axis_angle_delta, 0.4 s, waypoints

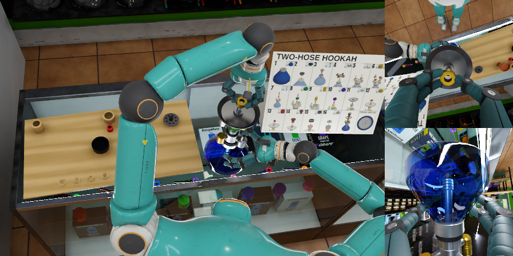R 408 31 88, 8 91 -41, -100 8 -2, 87, tips 0 -52 146, 12 59 147, -12 46 147. L 410 47 337, 1 -1 -100, -4 100 -1, 20, tips 0 19 144, 12 -18 146, -12 -18 146. Base. Camera -257 95 1190, 54 6 -84, 22 -97 7

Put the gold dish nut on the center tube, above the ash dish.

right position: -0.1 0.1 -1.0; rotation: -0.85 0.48 0.23 1.0; gripper: 7.2; thumb: 0.0 2.3 -0.1; index: 0.0 -1.7 0.1; middle: 0.0 -1.7 -0.2
left position: 0.2 0.0 -1.7; rotation: -0.82 -0.57 0.00 1.6; gripper: 0.5; thumb: 0.0 -1.3 -0.5; index: 0.0 1.0 -0.3; middle: 0.0 1.1 -0.4
base: 0.0 0.0 0.0
